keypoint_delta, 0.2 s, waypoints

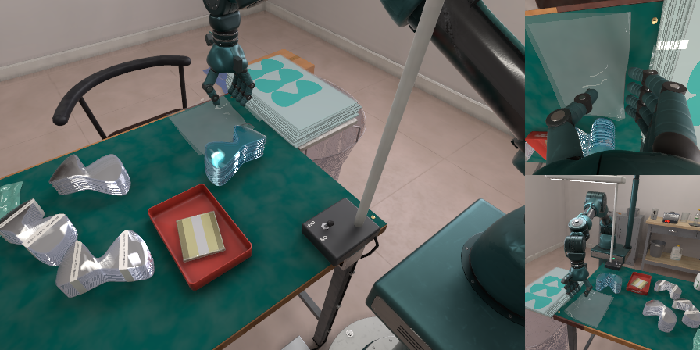R -98 486 764, -6 100 -4, 84 7 53, 42, tips 0 -32 144, 35 29 146, 12 29 146, -12 28 147, -35 29 147. Camera 559, 0 72 70, 100 1 0

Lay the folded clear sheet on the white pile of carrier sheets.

R499517504502503502511499506t500500500i500500500m500500500r500500500l500500500
